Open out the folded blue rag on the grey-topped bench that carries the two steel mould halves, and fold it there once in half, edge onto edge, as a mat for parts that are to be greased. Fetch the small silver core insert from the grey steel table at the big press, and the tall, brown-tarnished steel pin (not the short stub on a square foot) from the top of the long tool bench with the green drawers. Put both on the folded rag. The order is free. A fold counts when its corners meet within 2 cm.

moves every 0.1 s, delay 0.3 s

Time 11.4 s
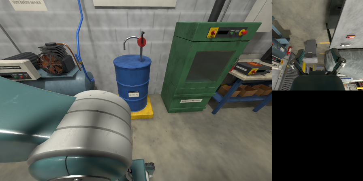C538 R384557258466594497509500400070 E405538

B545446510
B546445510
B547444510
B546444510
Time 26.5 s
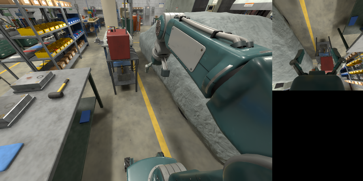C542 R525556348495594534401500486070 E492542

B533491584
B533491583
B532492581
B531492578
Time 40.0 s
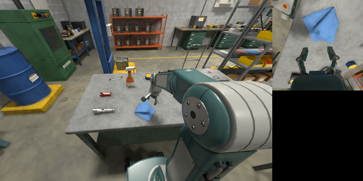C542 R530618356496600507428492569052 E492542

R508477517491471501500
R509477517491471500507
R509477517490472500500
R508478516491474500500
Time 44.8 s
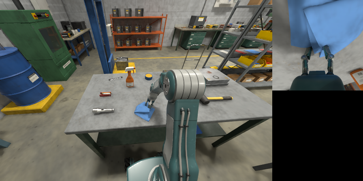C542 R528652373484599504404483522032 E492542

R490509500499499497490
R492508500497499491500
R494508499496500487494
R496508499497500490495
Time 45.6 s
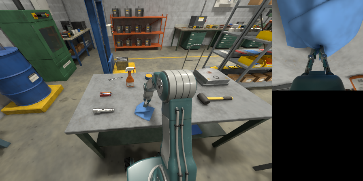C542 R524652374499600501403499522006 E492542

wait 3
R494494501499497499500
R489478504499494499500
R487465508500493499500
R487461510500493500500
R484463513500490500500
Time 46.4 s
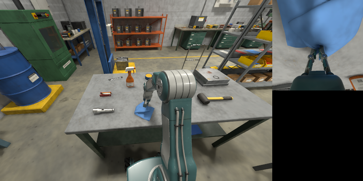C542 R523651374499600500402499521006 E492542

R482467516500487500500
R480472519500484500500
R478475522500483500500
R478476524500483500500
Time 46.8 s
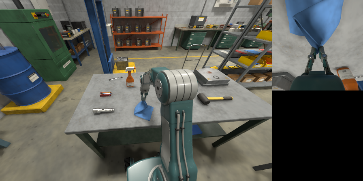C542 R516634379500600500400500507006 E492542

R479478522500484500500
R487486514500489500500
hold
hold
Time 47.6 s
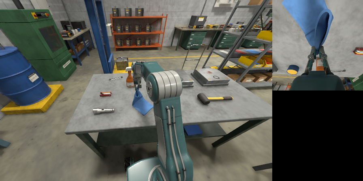C542 R504622391500600499403500476006 E492542

R502498500
hold
hold
hold
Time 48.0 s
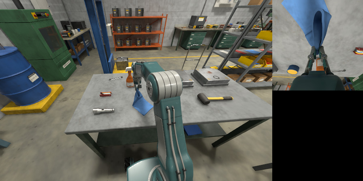C542 R504622391500600499403500476006 E492542

hold
hold
R501498499
hold
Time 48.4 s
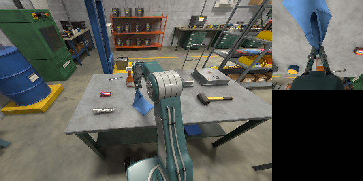C542 R504622392500600499403500476006 E492542

hold
hold
hold
R503498500500513501500
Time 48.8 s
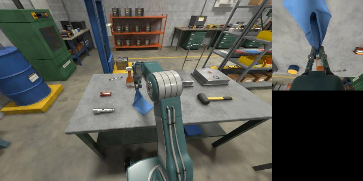C542 R504622391500600499403500476006 E492542

R505497502500525501500
R505497503500530500500
R505497503500531500500
R506497503500531500500
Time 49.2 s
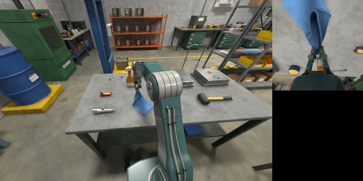C542 R505622392500600499401499483006 E492542

R506497503500531500500
R506499503500531500500
R506499503500531500500
R506500504500530500490
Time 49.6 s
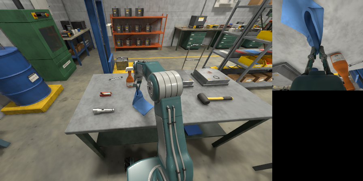C542 R507621393500600500406500533006 E492542

R507503506499530500500
R512512511495530498500
R517519517492529496500
R521526520490525496500
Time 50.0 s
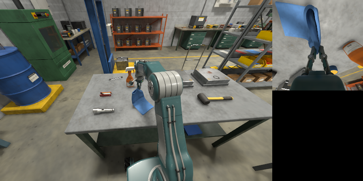C542 R509621395500600500426500567005 E492542

R523528520490521496500
R526528518491516496500
R528527516491512497500
R531525514492510498500
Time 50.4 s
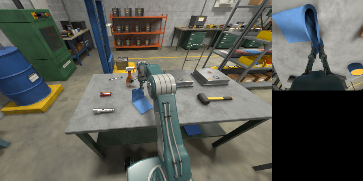C542 R515629402502599489460511591005 E492542

R534523512493510498500
R538519508495511498500
R537515504496510498500
R524507501498507499500
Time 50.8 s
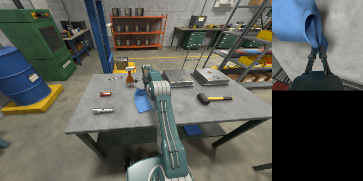C542 R526641409503597475479525595005 E492542

hold
hold
hold
hold
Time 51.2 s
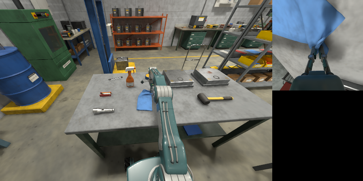C542 R540648412501595469493531595005 E492542

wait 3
R503499504505501500500
R506499509509502500500
R508498512511503500500
R508498512510503500500
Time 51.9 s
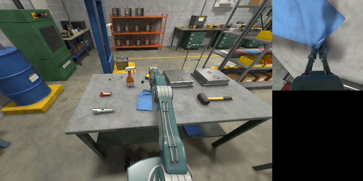C542 R540648412501595470493530595005 E492542

R505498507507501500500
R502498502503500500500
hold
hold
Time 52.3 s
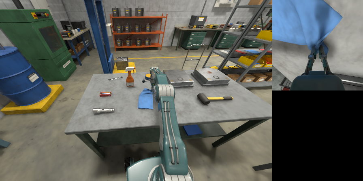C542 R543648417501599483497517599005 E492542

R500499505500500500526
R499499510
R499499508
R500496505502500500500
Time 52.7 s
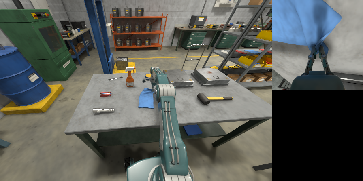C542 R543648418501599484496516599005 E492542

R500484508507496501500
R499470510512491502500
R499460500511486502500
R498457487506481502508
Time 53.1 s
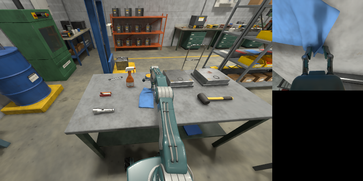C542 R543648421501599485496515599031 E492542

R495461475501476503500
R493468467497472504513
R492472463496470503500
R492472461495469503507
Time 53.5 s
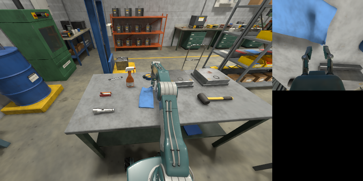C542 R542634421499600498476501597033 E492542

R492472460495469503500
R492472461495469504507
R491472461495469504500
R492472461495469503507
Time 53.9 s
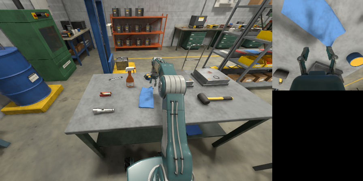C542 R539620405496600491433504574052 E492542

R492472461495470503500
R492472461495470503507
R492472461495469503500
R493473464495471503500
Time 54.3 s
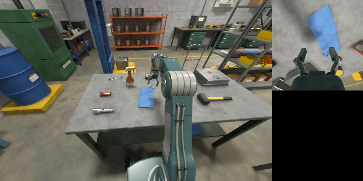C542 R535610390496599485409503542063 E492542

R496482477496482502500
R499493491
R500499498499499500500
hold
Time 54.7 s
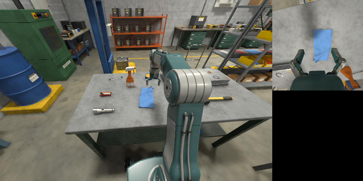C542 R532599374500597478400500499070 E492542

R500502500501500500489
R497521499504502500500
R493541498507505500477
R492551498508506500500
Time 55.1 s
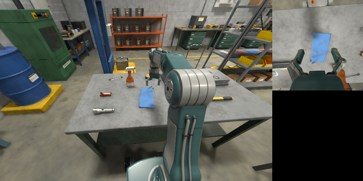C542 R531597372501597476400500493070 E492542

R492552498509505500485
R491552498509505500500
R491551498509505500488
R493548498509504500500
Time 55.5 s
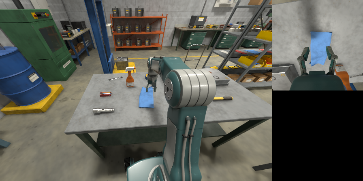C542 R529612372500599484400500498047 E492542

R494543498507504500500
R496534498
R499525499502501501500
R501521499
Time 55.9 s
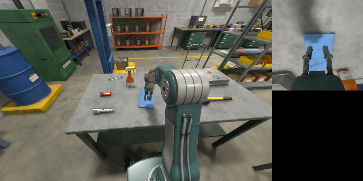C542 R525635372500600496400500505028 E492542

R502519497501499500500
R507512487500497500500
R514503477500495500500
R518500471500495500500
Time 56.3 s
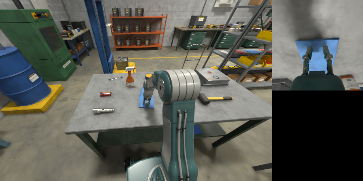C542 R524648372499600500400499507028 E492542

R517497472500495500500
R511479483500496500500
R506460496499498500507
R506452509498499500500
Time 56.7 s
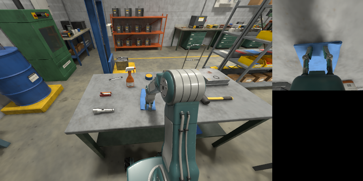C542 R529651363499600500400499501028 E492542

R510454517495500500517
R513456523494500499500
R515458527493499499513
R516460529493499500500
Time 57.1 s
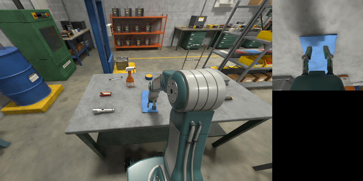C542 R532636363499600499400499498038 E492542

R515463527493499500500
R510476516
R504490505
hold
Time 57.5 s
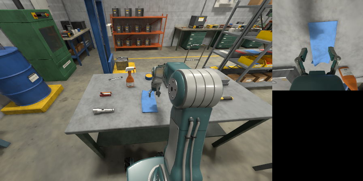C542 R538621373500599490400500497057 E492542

hold
R503518506503501502496
R505537512505501503493
R506546514506501503500
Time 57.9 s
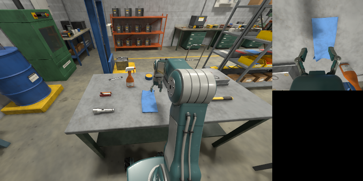C542 R540615377500599486400500496056 E492542

R506545514507501503500
R506544513507501503500
R506541511506501503500
R504531506
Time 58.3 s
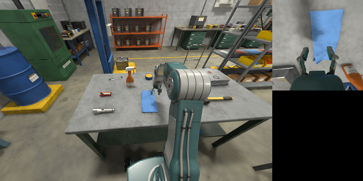C542 R541628381497600492400497497050 E492542

R502521502502500500497
R501515500
R500514499501500500487
R498507499500500501500
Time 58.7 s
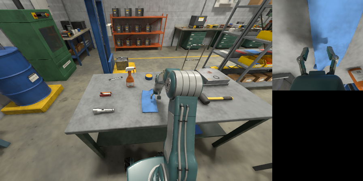C542 R543645386493600499400493498050 E492542

R495500499500500502488
R495496499500500501500
R496497499500500499490
R496497499
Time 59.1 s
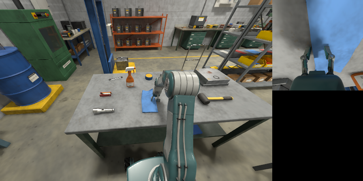C542 R543651386493600500400493498036 E492542

R495497499500500499490
R495498499
R496498499500500499493
R497498499500500497500
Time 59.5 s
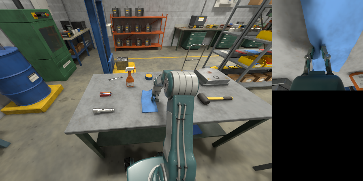C542 R541651386493600500400493498020 E492542

R498499499501500494500
R498499500
R499498500500500498500
R500499499
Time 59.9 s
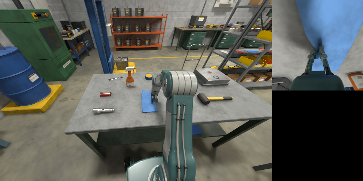C542 R539650386496600500400496498007 E492542

R500499499500500500490
hold
hold
hold
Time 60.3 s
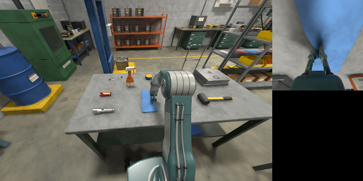C542 R538650386500600500400500498006 E492542

hold
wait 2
R497494499500500490500
R493488498500500480500
R490485499501500475500
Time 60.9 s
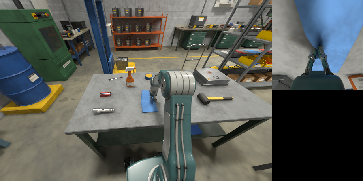C542 R538650386500600500400500498004 E492542

R491485499501500475500
R491486499500500475500
R492487499500499476500
R495491499500500484500
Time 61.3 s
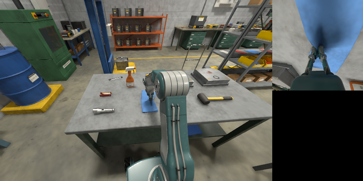C542 R535645386532595501405532499004 E492542

R498496499500500494500
hold
hold
hold
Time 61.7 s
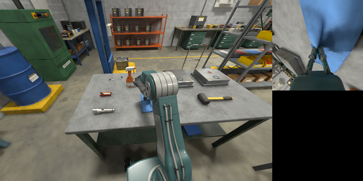C542 R533642386553585501415553499004 E492542

hold
R502498499
hold
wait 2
R486496499501500488500
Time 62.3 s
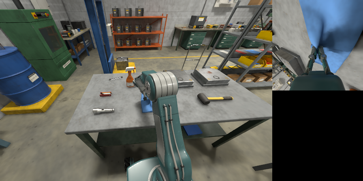C542 R533642386552585501415552498004 E492542

R470493499501500476500
R461492499501500472500
R460493499500500474500
R456497499500500482500
R453500499500500491500
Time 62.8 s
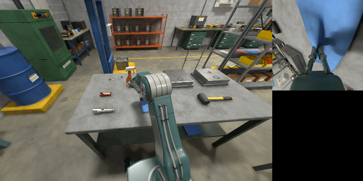C542 R526640386566575501425566499004 E492542

R452504498
R453508498500500501500
R453512498500500505500
R457513499500500507500
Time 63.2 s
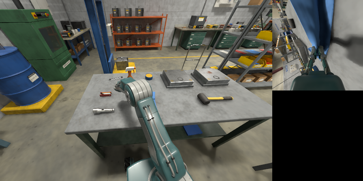C542 R505639386583555501445583499004 E492542

R474508499500500505500
R492502499
hold
hold
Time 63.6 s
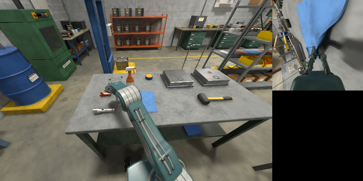C542 R487644385580560501440580499004 E492542

hold
hold
R500498500500500501528
R499497500
R499497499
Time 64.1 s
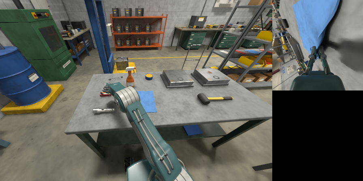C542 R485645385579561501439579499004 E492542

R498494498500500501500
R493478499500500507500
R490461498500500514506
R498453495498500519500
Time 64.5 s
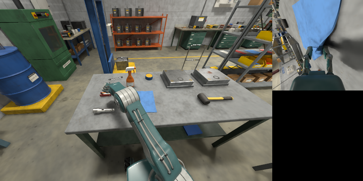C542 R484645385578562501438578499032 E492542

R511454492496501521509
R523458490494502521500
R529461488493501521510
R532462487492501521500
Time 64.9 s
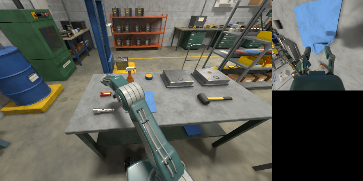C542 R484627384560580499420560497044 E492542

R532462487492501520510
R532463488492502520500
R532463488493502520510
R532463488493501520500
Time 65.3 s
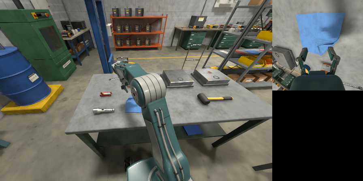C542 R496611378533594488406533493060 E492542

R530465488493501518500
R519477492495501512500
hold
hold
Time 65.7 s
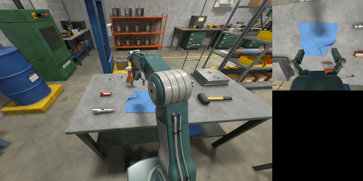C542 R509596374505597478400503493070 E492542

hold
R501518508503507502486
R502537518507515505473
R502546522508518506500
